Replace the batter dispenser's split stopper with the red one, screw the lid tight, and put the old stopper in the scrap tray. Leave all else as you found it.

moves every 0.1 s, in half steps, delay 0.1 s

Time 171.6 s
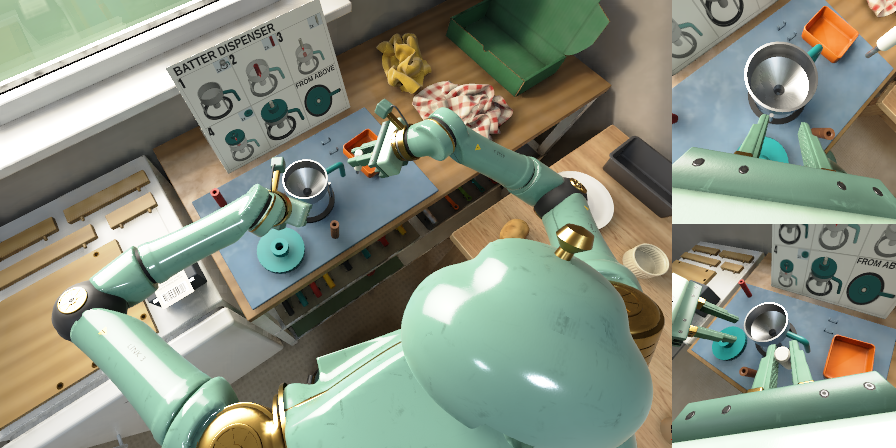C567 R505672364430568523531500595017e607664332 L467691345518586548594499466042e404636270

L380498532500472500500
L378500534500472500500
L381500534501474501500
L384502534501474501500
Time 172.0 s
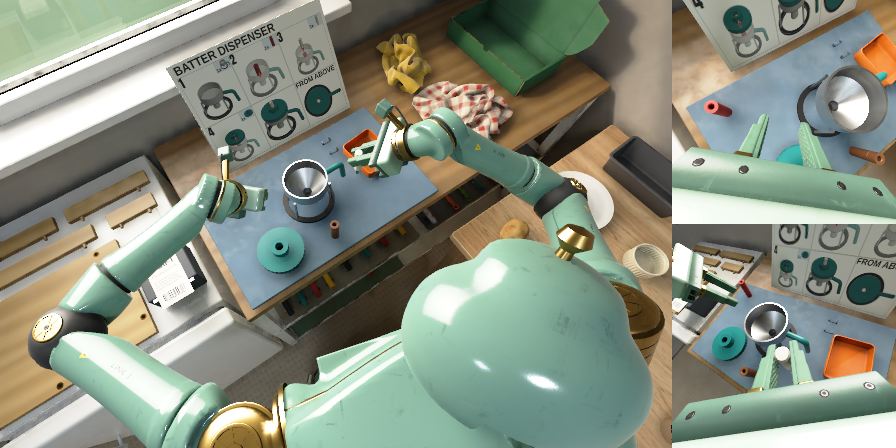C567 R505672364430568523531500595017e607664331 L441691353508586551599499485042e400635263

L393502531501476501500
L406500528500478500500e499492499
L431498520499484501500
L460498513500490503500
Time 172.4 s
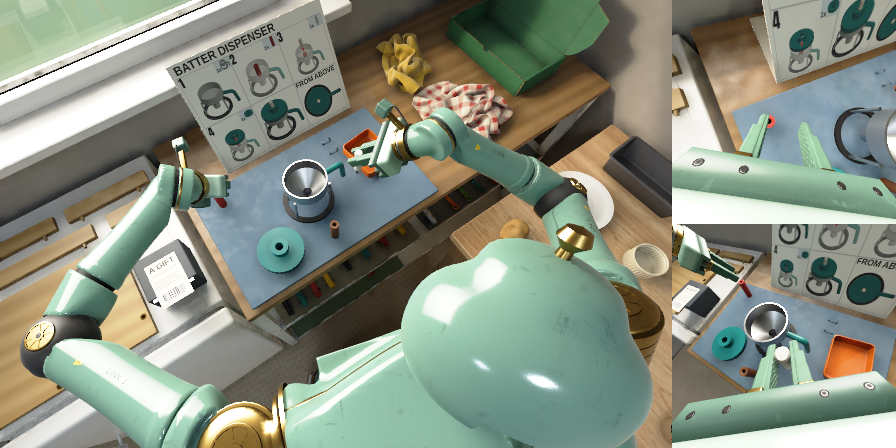C567 R505672364430568523531500595017e607664331 L420691359500586551600499501042e399634262

L483500505501494501500
hold
hold
hold
hold
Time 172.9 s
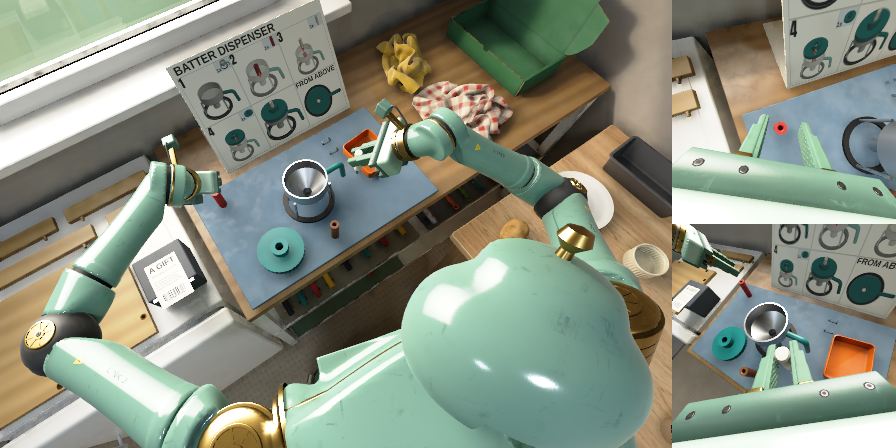C567 R505672364430568523531500595017e607664331 L418691359499586551600500504042e399635262

hold
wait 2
L500508500
L500520500
L500538500
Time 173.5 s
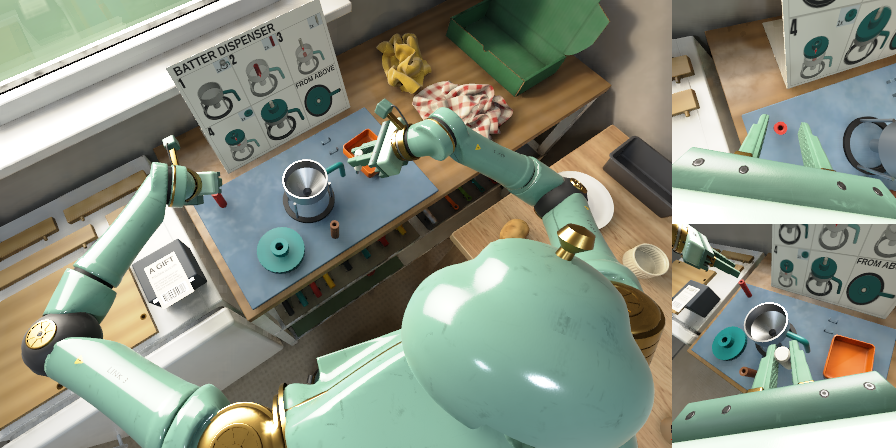C567 R505672364430568523531500595017e607664331 L418693359499586551600500504042e400636262

L500548500
L500548500
L500540500
L499530499
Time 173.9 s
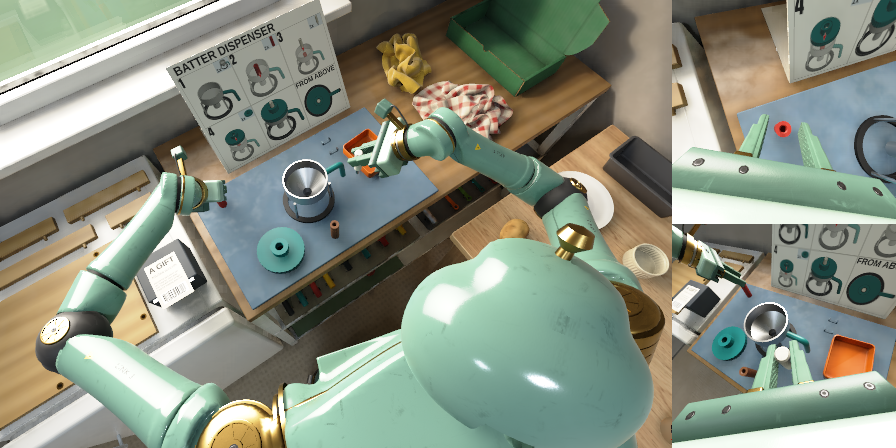C567 R505672364430568523531500595017e607664331 L418703360499586551600500503042e401640263

L500518497499500501460
L501508499499500501460
L500500500500500500479
hold
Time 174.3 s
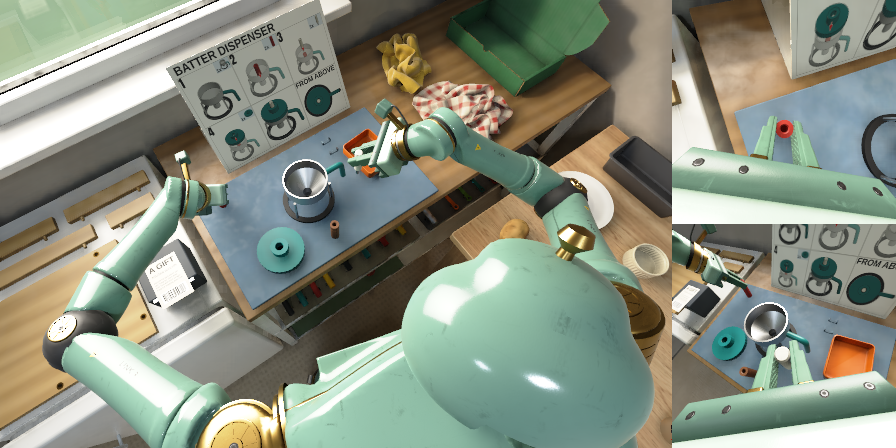C567 R505672363430568523531500595017e607664331 L418706359498586551600500503021e401641263

L500498500
L500486500
L503468500501502501500
L506438500500506500500
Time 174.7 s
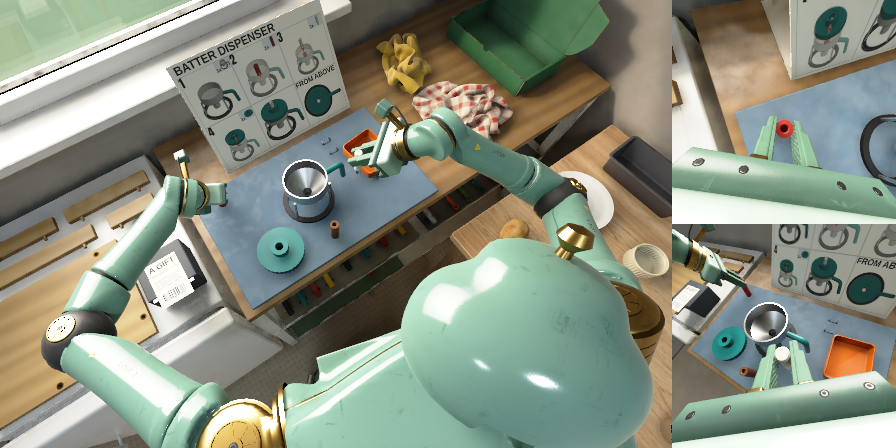C567 R505672364430568523531500595017e607664331 L418703360498586551600500503021e401640263

L513416499500508500500
L530408500500512500500
L551412502500516500500
L578424504499520499500
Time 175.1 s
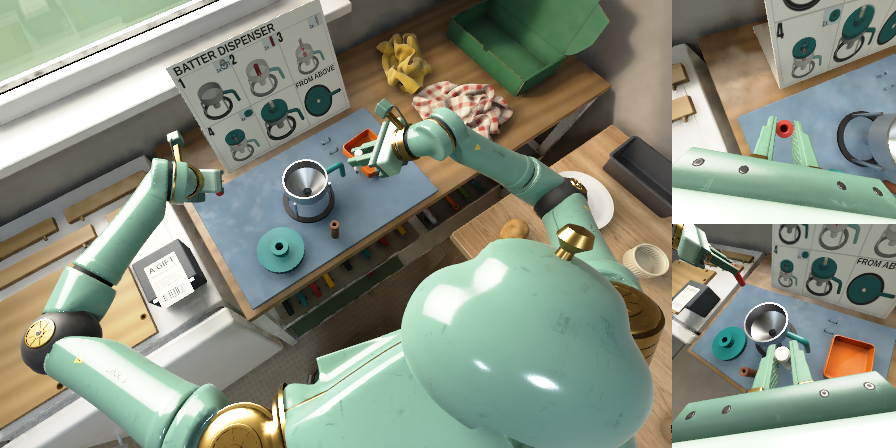C567 R505672364430568523531500595017e607664331 L424684360503586551600500494021e400632263

L599440504499522499500
L610452504500524500500e521472540
L616460504500524500500
L619476505500524500500
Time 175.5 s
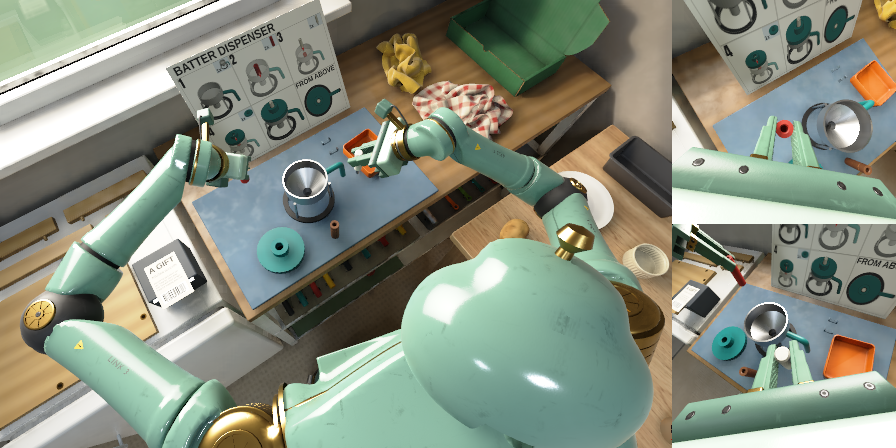C567 R505672364430568523531500595017e607664331 L444674361510586550598500479021e402628269

L619490505500524500500
L607502504500520500500
L593510504501514499500
L569514501501510499500
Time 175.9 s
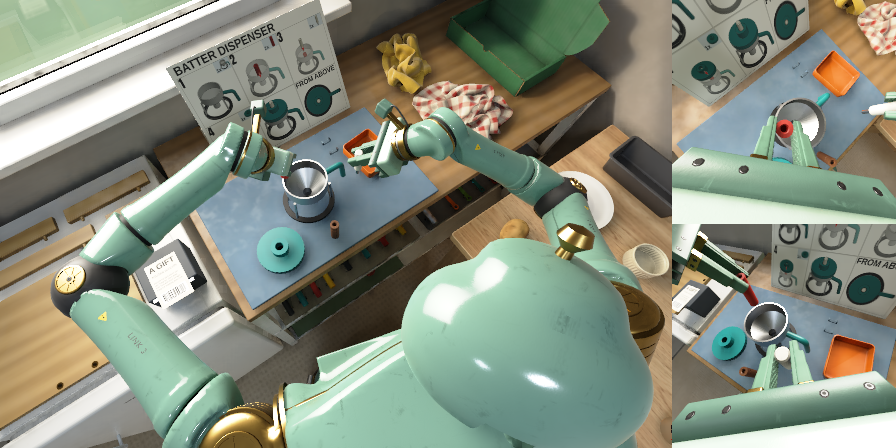C567 R505672364430568523531500595017e607664332 L470674362518586547593500463021e412627282

L544512500
L518508499
L504502499
hold
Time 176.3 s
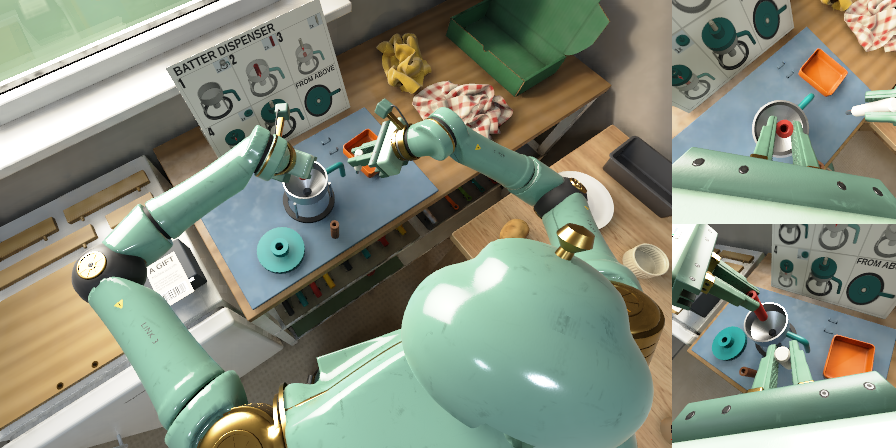C567 R505672364430568523531500595017e607664332 L476675363520586547592500461021e415628285

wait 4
L499498499
hold
hold
hold
L503510497
L506524497
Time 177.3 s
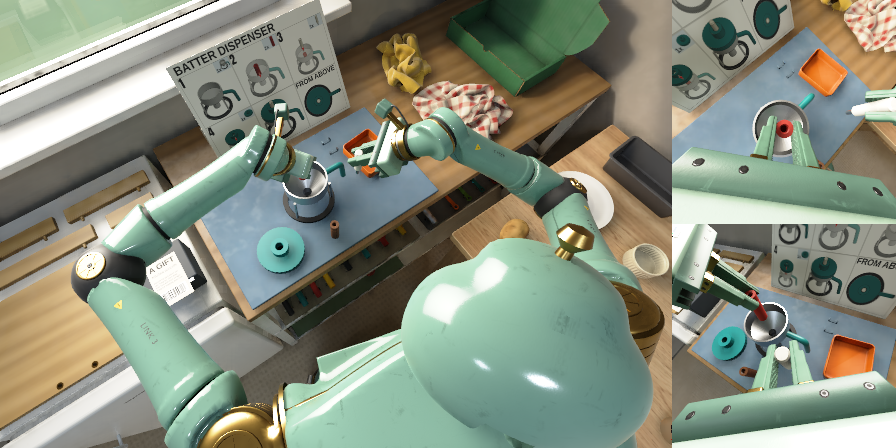C567 R505672364430568523531500595017e607664331 L476676363520586547592500461021e415628285

L506542500
L504558502
L506560500
L504554499
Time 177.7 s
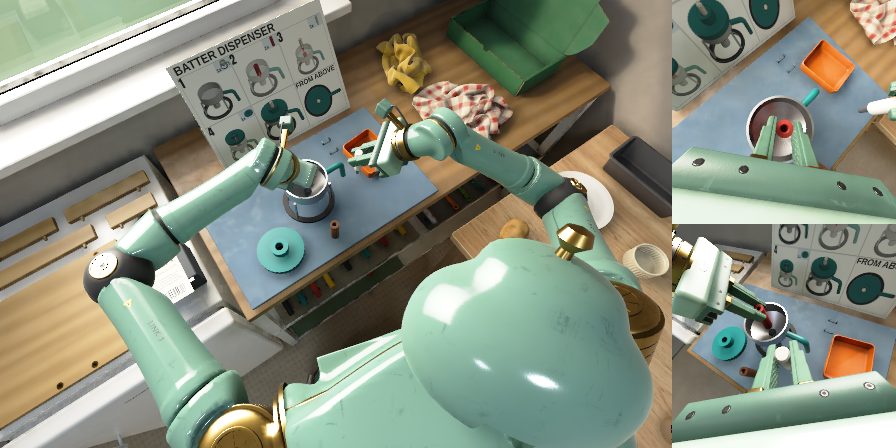C567 R505672364430568523531500595017e607664331 L477687363520586547592500461021e416635285

L500546497
L499538499
L499532499
L501530499
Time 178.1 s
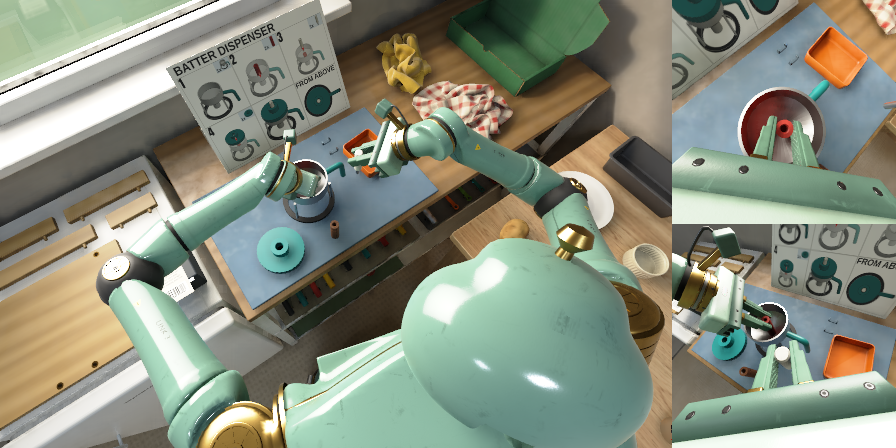C567 R505672363430568523531500595017e607664332 L477695363520586548592500461021e416639285

L501536499
L500540500494500500519
hold
L502498496
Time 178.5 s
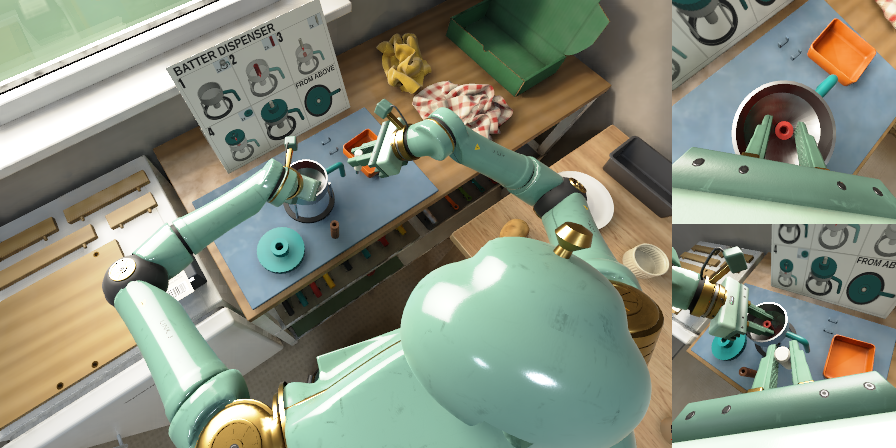C567 R505673364430568523531500595017e607664332 L477700363520586547592500461040e417642285

hold
L500496500
L500484500
R499498499 L500464497500500500506
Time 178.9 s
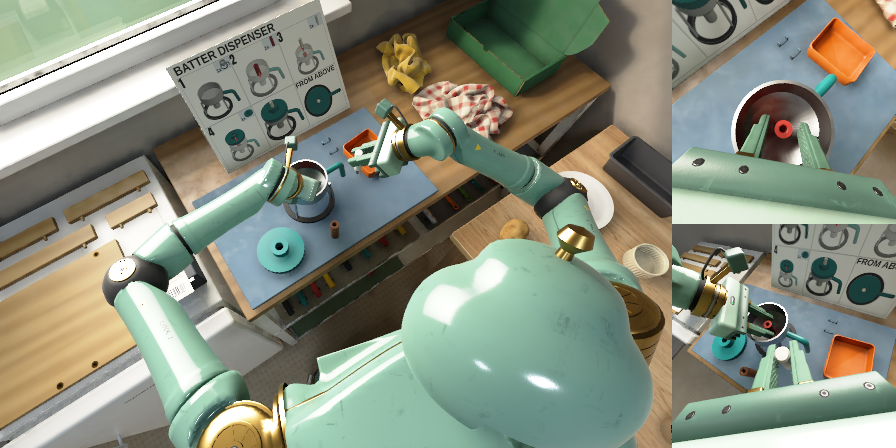C567 R505672364430568523531500595017e607664331 L477699363520586547592500461040e417641285

R487496498 L498440489499496501500
R469496499 L491428478494488503515
R443494501500502500500 L479434457486474502500e485444492
R421494500 L463452431477458502510e481444485
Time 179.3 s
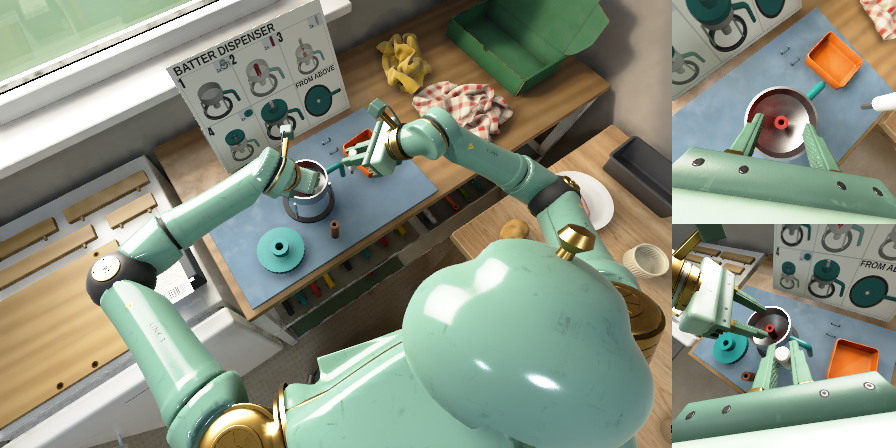C567 R498672364430568523531500595017e600663333 L475685358514588545596499471055e414632284

R404496496500502500500 L450476402470442503500
R398500493500502500500 L445498385465430500505
R412506494 L448522388462424497500
R436514496500502500500e449486504 L456540402462424494500
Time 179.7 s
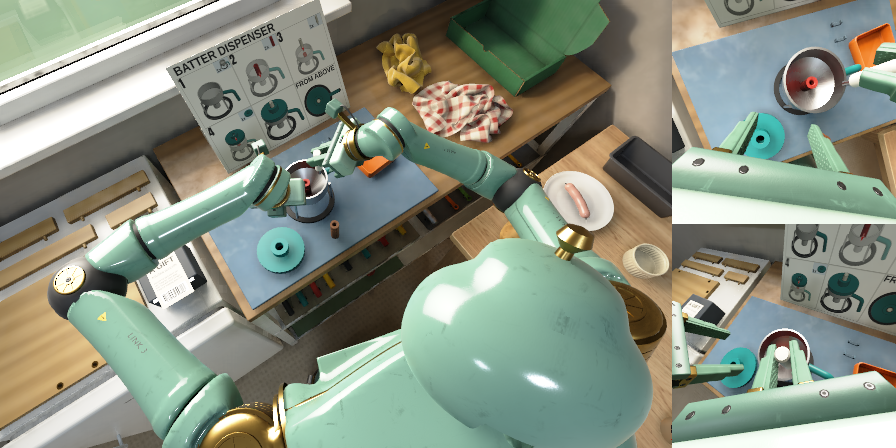C567 R478672363431568523532500595017e582662336 L464684336498597525598497519070e408626278

R466518499e476490503 L472558428464430490500
R487516501 L483568453468438489500
R499510501 L494560476478454491500
L500542489486472494500
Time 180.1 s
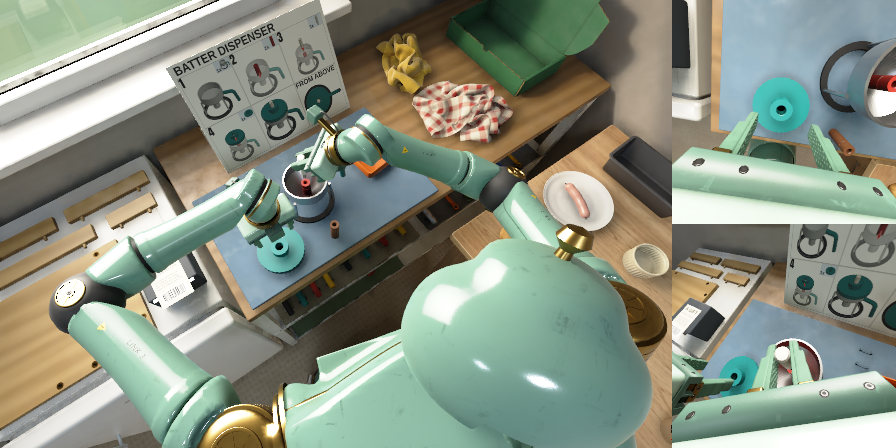C567 R473676363431568524533501594017e578661336 L460697325500600503579499561070e407634275

L502520496494488497500
L501506499
hold
hold
R501506499 L500510500
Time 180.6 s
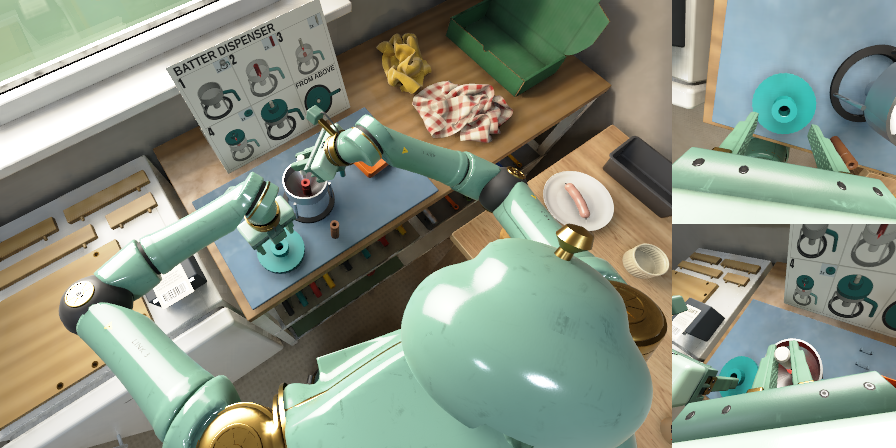C567 R473676363431568524533501594017e578661336 L460700324501600500576499565070e407636275

R500514497 L500522500499498501500
R499522499 L499538501
R499526499 L500548503
R500524497 L500548503
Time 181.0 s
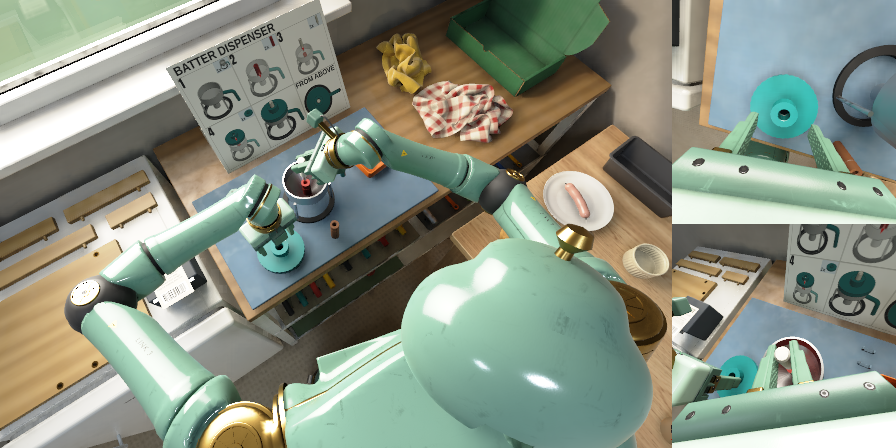C567 R473679363431568524533501594017e579663335 L460706325500600499576500566070e408640276

R500522497 L500542500
R500520497501500499500 L501530499
R499516499 L501518499
R500512500
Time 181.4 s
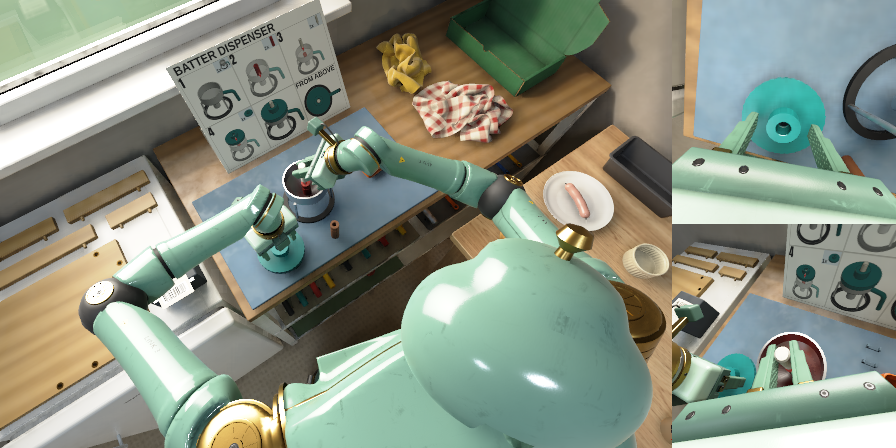C567 R473684363431568524533500594017e579666334 L460714325500600499575500566070e409644276

R500508500 L501502499501500501460
R500504500 L500500500501500501460
L500498500500500500460
L499498499500500500490
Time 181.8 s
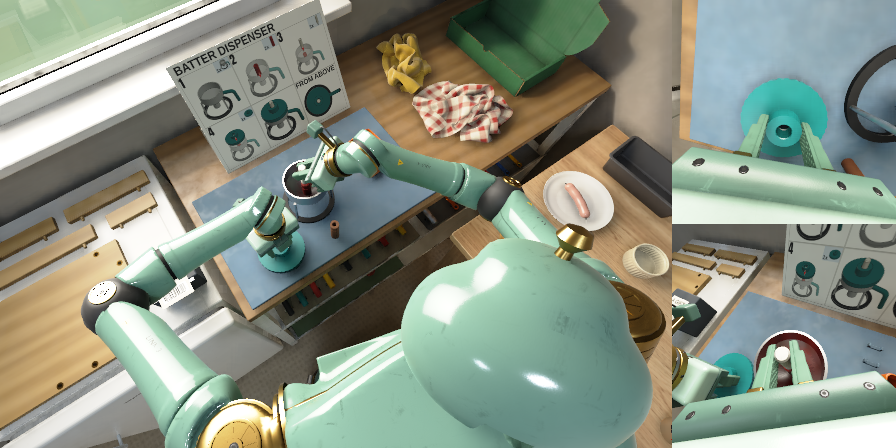C567 R473686363431568524533500594017e579666333 L460715325500600500575500566042e410644276

L500498497500500500490
L501490499500496500490
L500478500500488500500
L499460501500472500500
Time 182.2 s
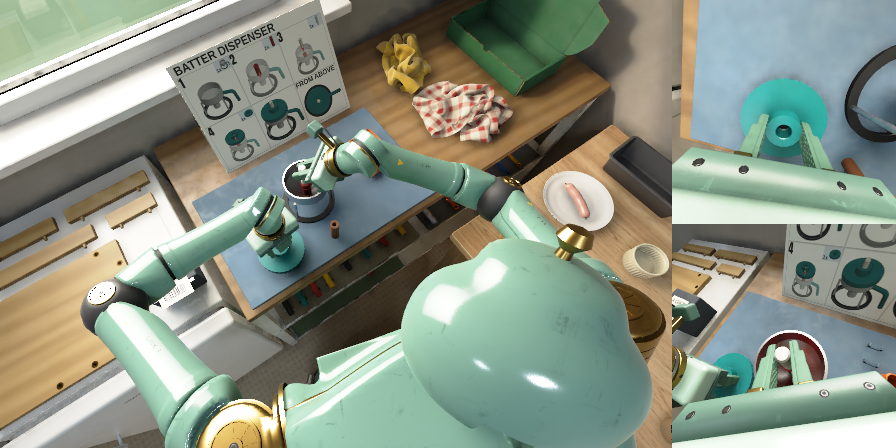C567 R473686363431568524533500594017e579666333 L460713325500600500574500567042e409643276

L500442503500454500500
L501428501500434500500
L500422500500420500500
L499426499500418500500
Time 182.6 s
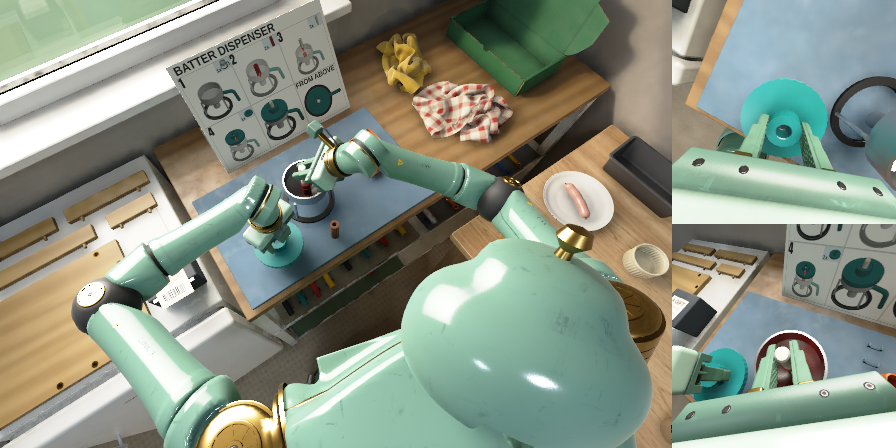C567 R473686363431568524533500594017e579666333 L460700325500600500542500591042e408639275

L499434496499426499500
L500452497499444499500
L500470500499464501500
L500486500499484501500
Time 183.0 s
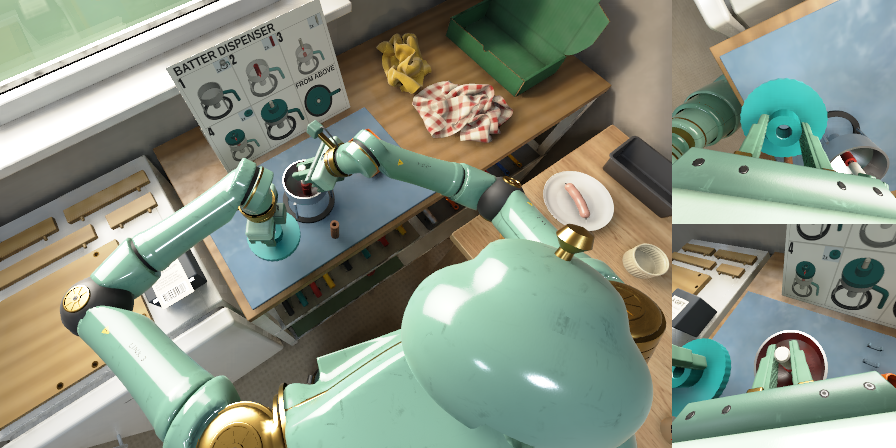C567 R473686363431568524533500594017e579666333 L460688325501600500494500600042e407636275

L500496500500496500500
hold
hold
R500500500500500500529 L501498499
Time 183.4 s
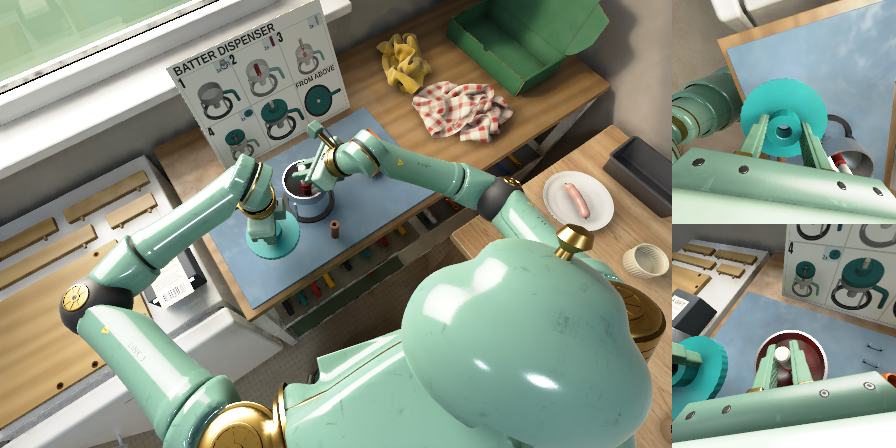C567 R473686363431568524533500594017e579666333 L460687325500600500489500599042e407636275

hold
hold
hold
R503496497 L500496500
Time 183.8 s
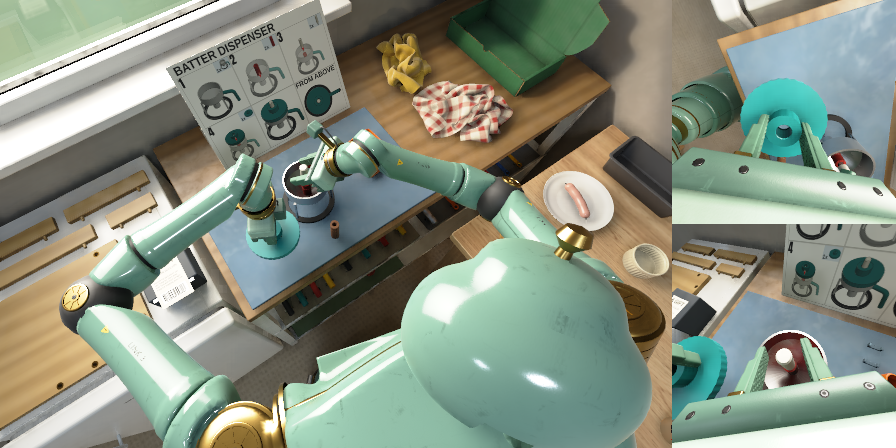C567 R473686363431569524533500594046e579666333 L460687325500600500490500599042e407636275

R509490495 L500484500500494500500
R521482494 L500466500500486500500
R538470494500498500500 L504446507500476500500
R552462498501494501500 L511432517500468500500
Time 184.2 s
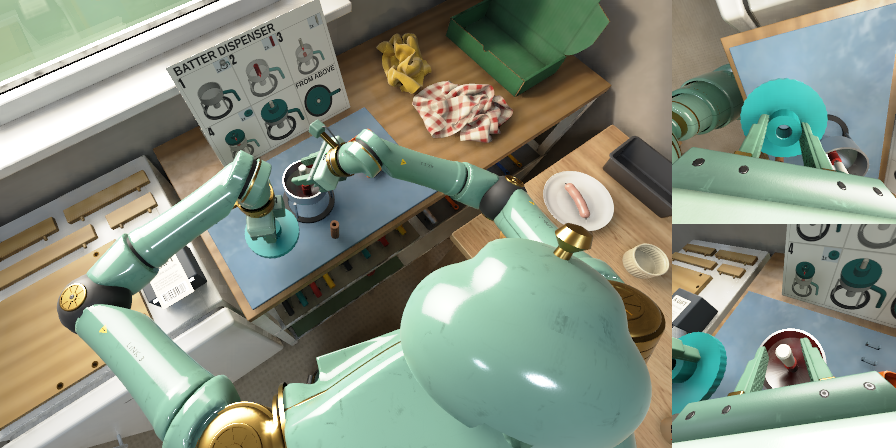C567 R476683362431568524533500594046e583665334 L459682325500600500482500598042e408633276

R566470515500486503500 L521434540500460500500
R577482533499478501500 L530446562500456500500
R582496550499472501500 L542466584500454500500
R578508558500468503500 L552484597501456501500
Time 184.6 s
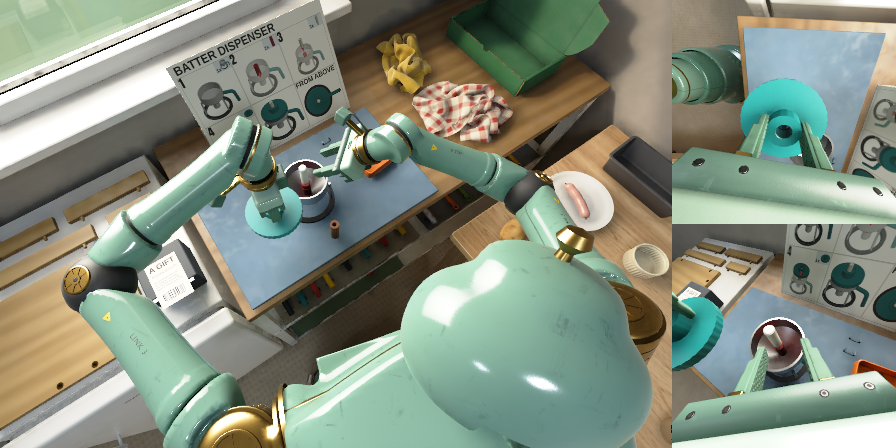C567 R490678366428568516521500598046e597661335 L465669336500600500453501589042e417627287

R564522555503466503500 L550496601501456501500
R549536544503466503500 L545504595503458500500
R527552527504466502500 L533516573503466500500
R508562509507468502500 L522522548503474500500
